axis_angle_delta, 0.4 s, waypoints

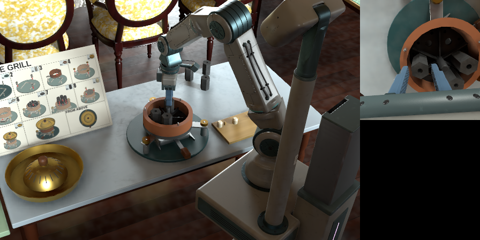R 502 10 133, 0 0 -100, -65 76 0, 42. Base. Camera -562 1065 1259, 53 -56 -63, -71 -71 3

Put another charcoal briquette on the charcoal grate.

position: 1.1 -3.8 3.1; rotation: 0.00 -0.01 -1.00 9.0
base: 0.0 0.0 0.0
